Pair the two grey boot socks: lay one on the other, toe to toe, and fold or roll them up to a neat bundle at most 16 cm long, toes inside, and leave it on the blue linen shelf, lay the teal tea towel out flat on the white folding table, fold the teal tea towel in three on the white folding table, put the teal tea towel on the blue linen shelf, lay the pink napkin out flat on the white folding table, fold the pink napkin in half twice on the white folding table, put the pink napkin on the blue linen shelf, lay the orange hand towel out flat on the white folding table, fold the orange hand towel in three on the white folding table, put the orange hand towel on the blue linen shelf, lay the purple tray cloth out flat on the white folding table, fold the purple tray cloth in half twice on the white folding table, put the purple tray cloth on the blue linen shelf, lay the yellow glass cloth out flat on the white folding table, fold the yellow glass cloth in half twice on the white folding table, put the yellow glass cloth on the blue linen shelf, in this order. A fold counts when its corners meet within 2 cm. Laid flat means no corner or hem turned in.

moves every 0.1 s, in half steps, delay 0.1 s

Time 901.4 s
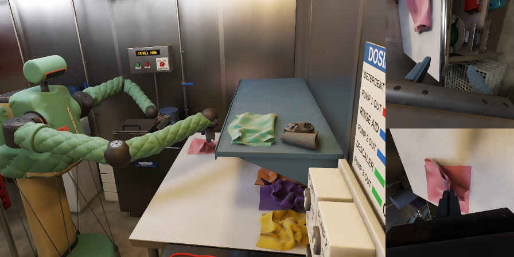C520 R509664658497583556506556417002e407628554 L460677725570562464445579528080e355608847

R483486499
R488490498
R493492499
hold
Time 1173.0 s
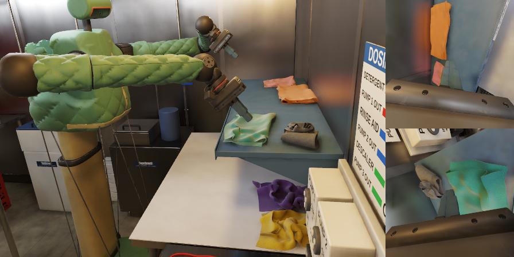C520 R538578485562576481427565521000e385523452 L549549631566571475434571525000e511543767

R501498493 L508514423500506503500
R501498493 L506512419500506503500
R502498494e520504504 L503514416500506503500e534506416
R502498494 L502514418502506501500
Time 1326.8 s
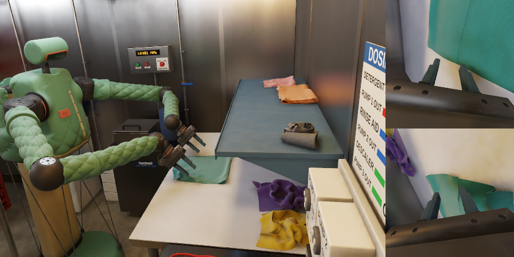C520 R485668579570570486431572512043e360615495 L499668643570569481433572518043e441621778

R493474499 L492472503
R494486500
L497494500
hold
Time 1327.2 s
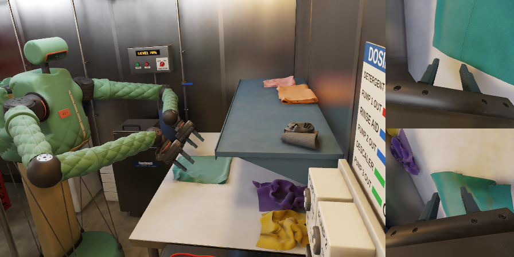C520 R483663579570570487431572512046e359612494 L497663644570569481433572518046e442619779

hold
R492496501500500500505 L497496495500502500503
R482496503502500501517 L498496487500504500492e510498482
R469498508502498504500 L500496476500506500500
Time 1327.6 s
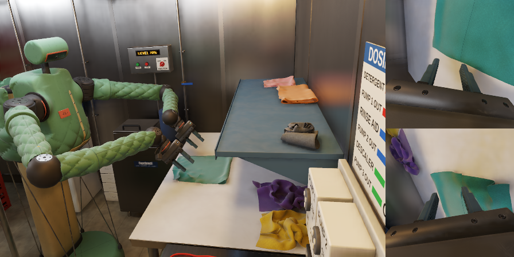C520 R482663580570570487431572512061e359612494 L497663643569569480433572518046e442619779

R460498513500498506515 L499496465502508501482
R450494515500498506500e493494496 L498496456502512501500
R442496516502496507515 L499494452500514500492
R437496515502496507500 L501494446500516500500
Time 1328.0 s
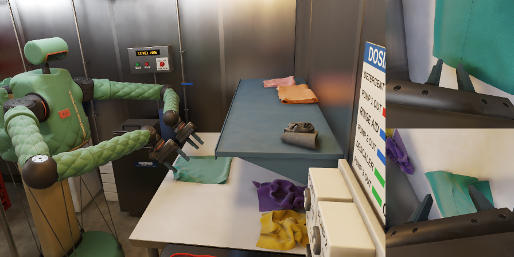C520 R474663582568573488428569512089e356612492 L498663635567570476434571524023e444618774

R437500515502496507512 L499496439500518503492
R443498514502496507500 L499494439500518503500
R450500512502496507505e490496494 L495494441500516503496
R461498509500496506500 L499494446502516501500
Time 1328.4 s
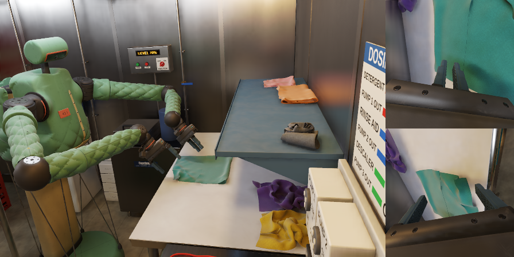C520 R461663585564576492424565510110e351611489 L498662622562571468436570532010e447617766

R471498509499496504500 L500496450502516501500
R481502507500496503500 L503502450500514500500
R489510507500496503500 L501508446499514502497
R493518502499496502500 L503510444500514503500e513502448
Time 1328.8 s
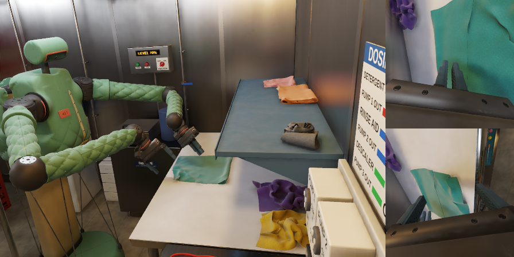C520 R455664586562578494422563508110e349610488 L498663610558572462440569540005e450617758

R493526502500496500500 L504514440502516501495
R492532503502496501500 L504518440502516501500
R492536506502496501500 L502522442502516501500
R494536508500496500500 L502520449502514501500
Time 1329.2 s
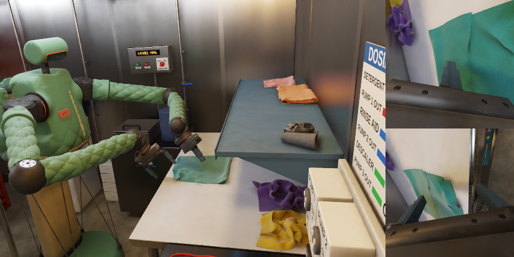C520 R454670587562579496422562506110e348613488 L500667597552574457444568547000e453618747

R493538505500496500500 L503520460500510500500
R495538503499496502500e503514505 L502520470499508502500
R497532500 L503518481500506500500
R499526502 L501516493
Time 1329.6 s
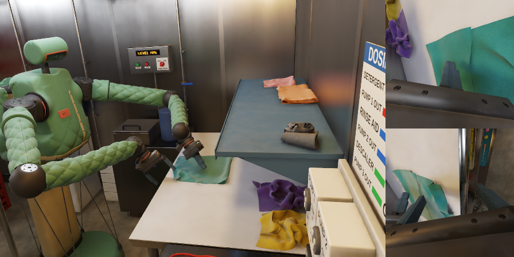C520 R454679587561579497421561504110e347617488 L501672588548574453447567552000e453620739

R496528502 L497518500
R497524503 L497518503
R499522504 L497516503
R498520506 L497514503
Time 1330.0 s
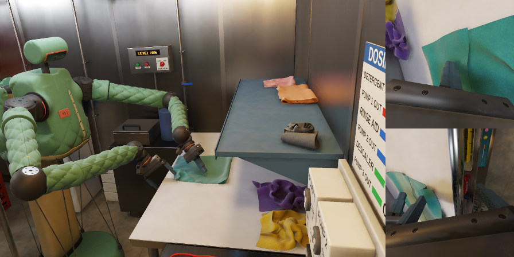C520 R453685587561579497421561504110e346620489 L501676588548574453447567552000e453622738

R499514504 L499508504
L499504504
hold
R497496503
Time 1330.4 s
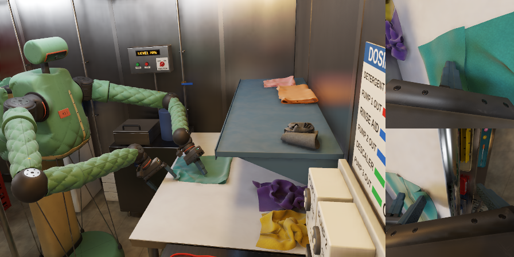C520 R453688587561579497421561504110e347622489 L501679588548574453447567552000e453623738

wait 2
L499496502
R500496503
L499496504
R499498504
R499498504
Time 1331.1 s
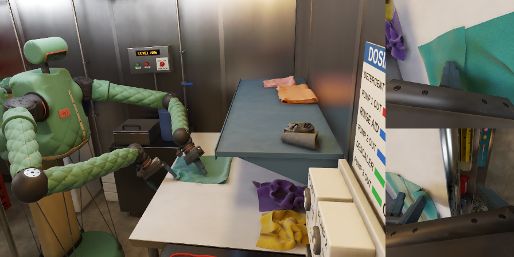C520 R454688587561579497421561504110e347622489 L501679588548574453447567552000e453623738

hold
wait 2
R499498502 L499500502
R499500502
R497502503 L499502502
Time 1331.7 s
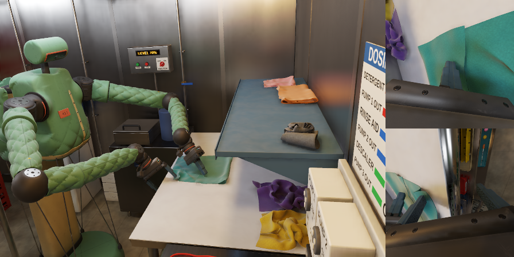C520 R454688588561579497421561504110e347622489 L501679588548574453447567552000e453624738

hold
R500500503 L499500504
R500500503 L499500504
R497502503 L499502502
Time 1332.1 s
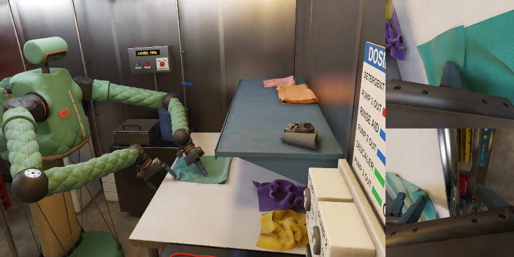C520 R454689588561579497421561504110e347622490 L501680588548574453447567552000e452624738

hold
R499500502 L499502502
R499500502
R497502503
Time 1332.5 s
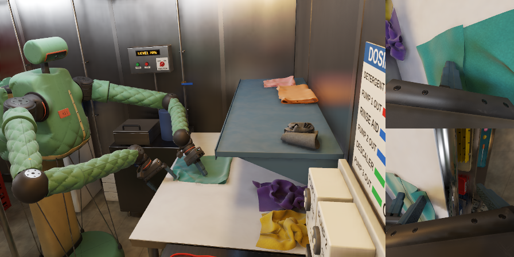C520 R454690588561579497421561504110e347623490 L501680588548574453448567552000e452624738

R495502503 L499500502
R493502502
R490502502
R486502504
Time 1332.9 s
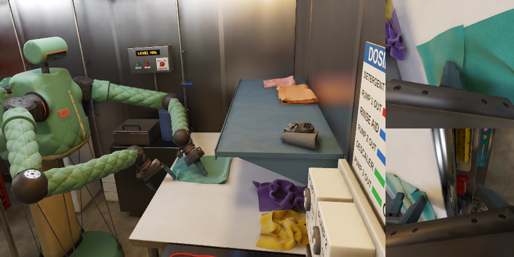C520 R453690588562579497421562504110e346623490 L501680588548574453448567552000e452624738

R485500505
R483500504
R483502504
R482502503
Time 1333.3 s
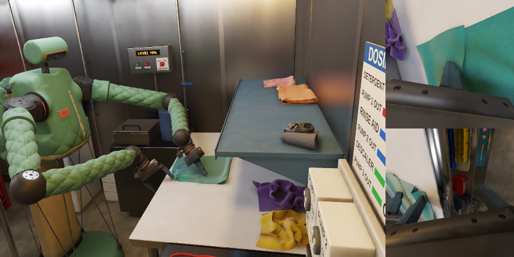C520 R450690588562579497422562504110e345624489 L501680588548574453448567552000e452624738

R480500504
R480500504
R483502504
R483502504
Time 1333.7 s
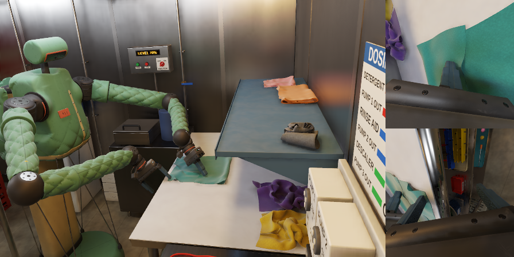C520 R446690589562578497422562504110e343624488 L501680588548574453448567552000e452624738

R482500506
R483500504
R486500504
R486502504
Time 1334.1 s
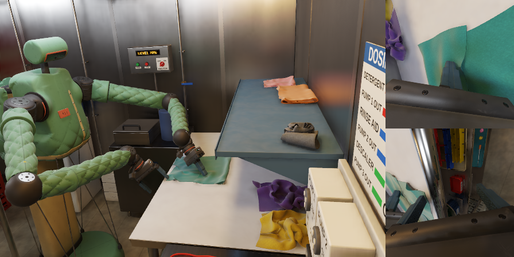C520 R444690589562578497422562504110e342625488 L501680588548574453448567552000e452624738

R488502505
R490500505
hold
R496500502
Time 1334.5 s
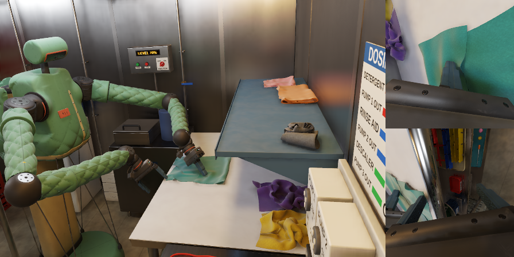C520 R442690589562578497422562504110e341625487 L501680588548574453448567552000e452624738

hold
hold
R497492500 L499494504
R497484500 L499486504
R497474503 L500476503
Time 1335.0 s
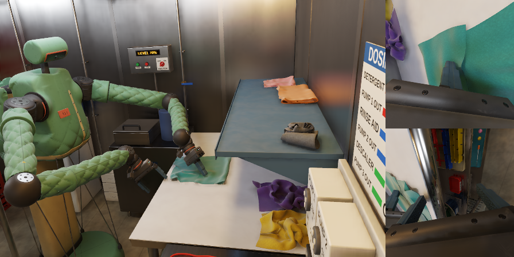C520 R442690589561579497421562504110e341625487 L501680588548574453447567552000e452624738

R497470503 L500468503500500500514
R499472502 L497468510500498500507
R499478502 L493468520499494502513
R502480501 L489464535499490502500
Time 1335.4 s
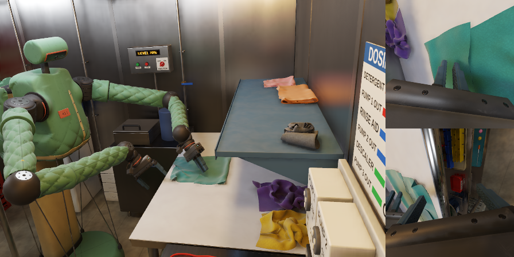C520 R442684589561579497421561504110e341622487 L501674589548574454447567552014e453622739

R503480503 L484460547502488501520
R503482503 L479462561502486501500
R503484503500502500500 L477464570502484501513
R504484501 L473466574502482501500
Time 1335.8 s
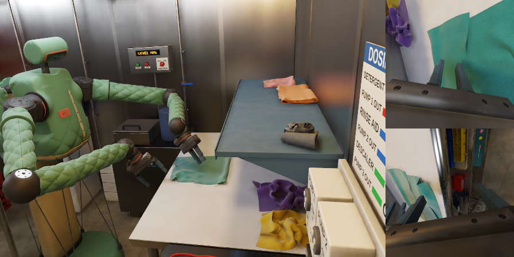C520 R443681589561579497421561504110e341621486 L497666600552575459441566546036e452619747

R507486501 L473468572500482500512
R507486501 L474476567500484503500e492492543
R504486501500502500500 L472484563500484503510
R504488501 L472490555502486501500
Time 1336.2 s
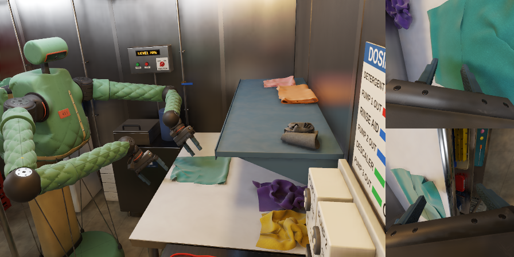C520 R444678589561579497421561505110e342620486 L492661615556576466435566539060e450617758

R507490501 L470496551502486501511
R510490501498502499500e516494506 L468500549502486501500
R513488500 L464500551502488501511
R516488500500502500500 L463502553502488504500
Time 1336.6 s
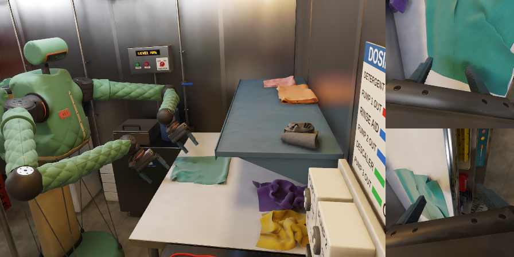C520 R446677589561579495421562506110e344619487 L485660626559576472431565532081e448617766

R516488503500504500500 L462506554502486504511e488502529
R516490503 L460506550502488501500
R516492503500502500500 L460506550502488501508
R513492500 L464506545500488503500
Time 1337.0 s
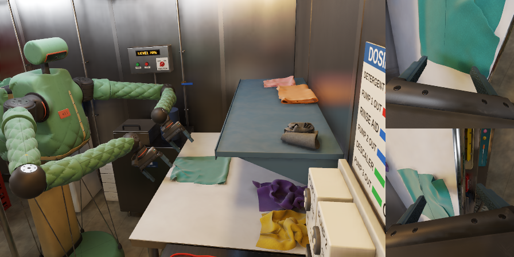C520 R450675589561579494421561507110e347618488 L477662637559577478427563526101e444617774

R511490499500502500500 L468506541500490503506
R510492498 L472508536503492503500
R510496498500502500500 L477508530502494501500
R507496498 L479510522502494501500
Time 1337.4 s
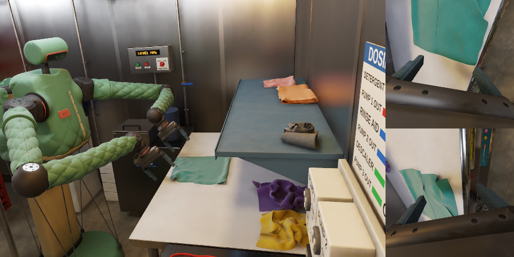C520 R453674588561579494421561508110e348617489 L471664646559579483424562522108e441618780

R503496500 L481512513
R500498500 L488520505
R500502500 L492526503
R500506500 L493532502e498514496
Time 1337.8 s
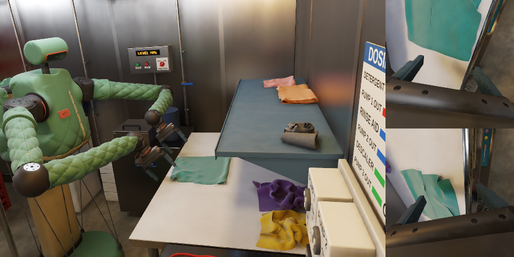C520 R454674588561579493421561509110e349617489 L468668648559579485424561520108e440620782

R497508500 L494534500
R497506500 L493530499
R497504500 L494522500
L496510502
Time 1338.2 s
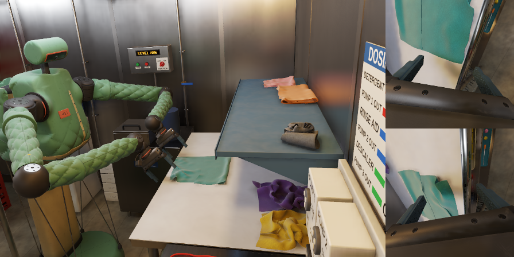C520 R454676588561579493421561509110e349618489 L467675648559579485423561520108e439623782

hold
hold
R497498500
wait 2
L498498499
R498498499
hold
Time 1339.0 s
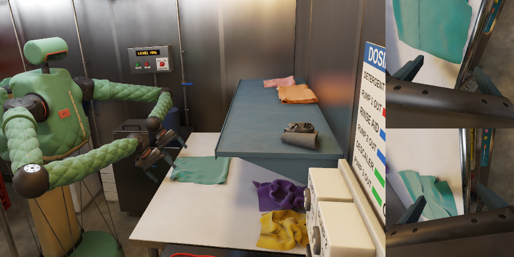C520 R454676588561579493421561509110e349619489 L467676648559579485424561520108e439624782

hold
hold
R500492500500500500497 L503492497
R503486497500500500488 L508484494498504499490
R507478495500500497500 L514474486498508499500
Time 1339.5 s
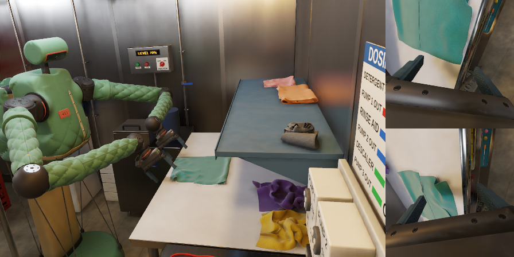C520 R454676588561579493421561509110e349618489 L467676648559579485424561520108e439624782

R507472495500500497482 L521468481498510499480
R508466497500500497500 L526464475498512499500
R511462496498498496487 L532460469498512499487
R514460493500498494500 L534454466500514497500e517474477
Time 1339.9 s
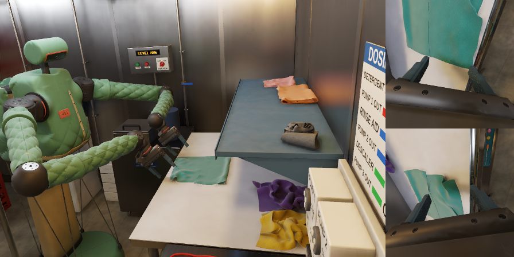C520 R456670587562578493422562508086e349616489 L472670644559578480426562525086e440621781

R518460491500498494487 L537450463498516496487
R516464493 L537456463497518497500
R514468493500498497490 L537464460498518499490
R514476493500498494500 L532472459498516499500
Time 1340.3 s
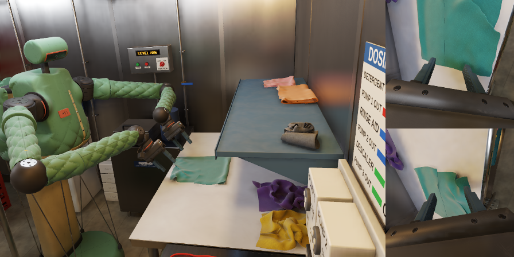C520 R460663585565576494424565507060e349613488 L480661636557577472430564533060e443615777

R514484493498498496492 L528480458498516499492
R515490495500498497500e510494503 L525490458498516499500
R515494497501498498492 L522496453498516499492e517498462
R514502496501498498500 L520502449500518500500
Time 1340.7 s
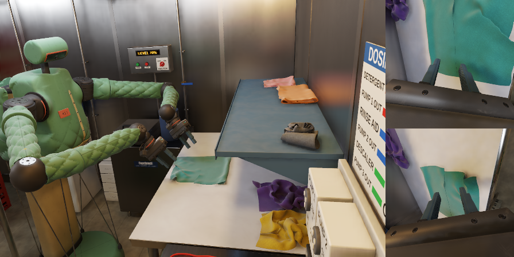C520 R464659583567574495426567506042e349611488 L487657627554577465435564541042e446614772

R514502496500498497492 L520502446500518500491
R514502499 L518504439500518500500
R516504500498496499492 L516504435498518499492
R516506500 L516506429498520499500
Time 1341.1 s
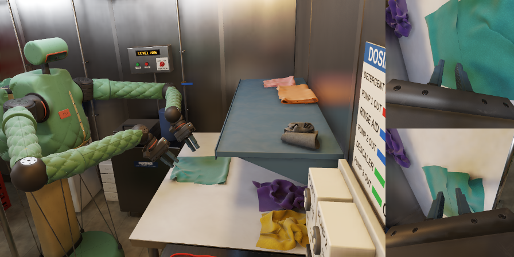C520 R467660583568574496427568505026e350611488 L492658614548577458441564549025e450613763

R516506500501496498493 L517510428500520500493
R516506500 L517510428500518500500
R514508499500498497497 L514514431498518499500e512506431
R513510500498498499500 L510514435498516499500
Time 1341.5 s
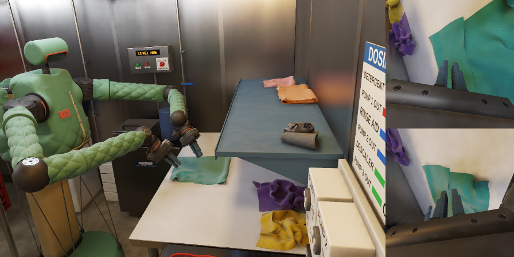C520 R471662582568573498427568503011e351612489 L496661598542577452449564557010e453614749

R512508502498498499495 L509512440498516499490
R509510502 L507516446500514500500
R509508502501498498500 L508514454500512500500
R507510501 L503514463498510499500
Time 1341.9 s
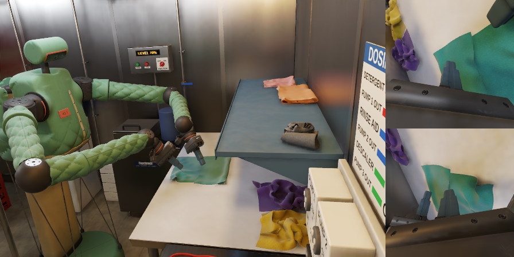C520 R474665582569572498428569502000e352613490 L499665584536577447456564563000e455615738

R504510501 L502512473498506499500
R500514503 L499514483500504500500
R499518504 L499518489500504500500
R497526503 L498524490500504500500
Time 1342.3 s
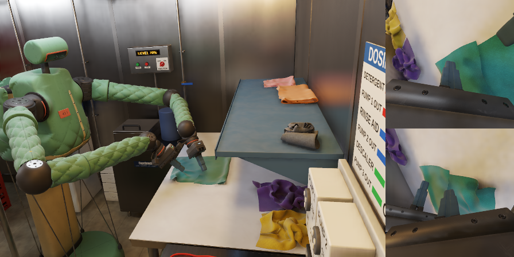C520 R476668582569572499428569502000e352615490 L500669577533577445460564565000e455617731

R499530502 L498528493
R500530500 L498526496498502499500
R500526500 L497522497
R499518502 L496518499500502500500
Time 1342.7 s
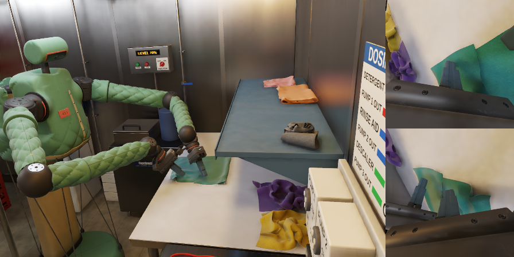C520 R476675581569572499428569502000e351619491 L500675575532576444462565566000e454620729

R497512503 L496512499
R497506503
hold
L499496502
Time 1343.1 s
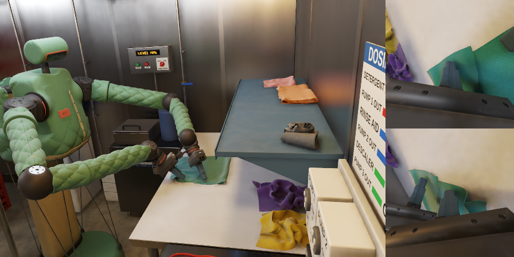C520 R476679581569572499428569502000e351621491 L500678574531577444462564566000e454622728

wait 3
L497496503
R499496504
L499496504
hold
hold
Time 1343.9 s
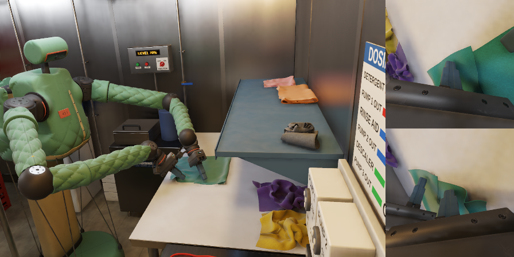C520 R476679581569572499428569502000e351621492 L500678575531576444462564566000e454622728

hold
L497498503
R499500502 L497500503
R500502503 L497502503
R499502504 L497502503
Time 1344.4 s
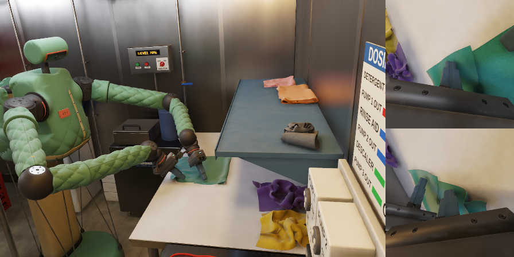C520 R476679581569572499428569502000e351621492 L500679575531576444462564566000e454622729

R497502503 L497502503
L497502503
R499500502 L499502502
R499502502 L499502502
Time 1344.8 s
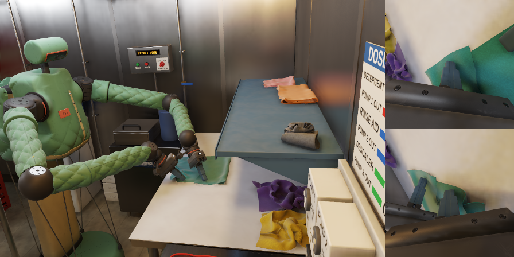C520 R476680581569572499428569502000e351621492 L500680575531576444462564566000e454623729

R497502503 L497502503
R497504503
hold
R497502503499498502500 L499504502
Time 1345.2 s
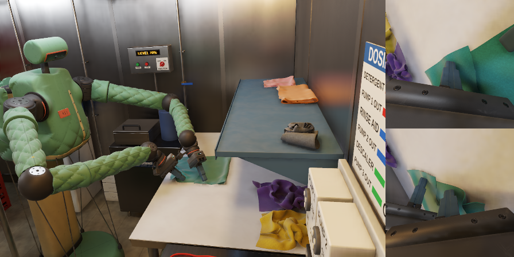C520 R476680581570572499428570502000e351622492 L500680575531576443462565566000e454623728

hold
R495502503
R490502505 L499502502
R488502505
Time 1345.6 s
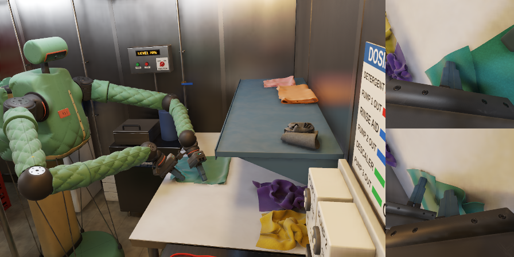C520 R475680582570572499428570501000e351622492 L500680575531576443462565566000e454623728

R486502504
R485502505
R482502506
R482502506
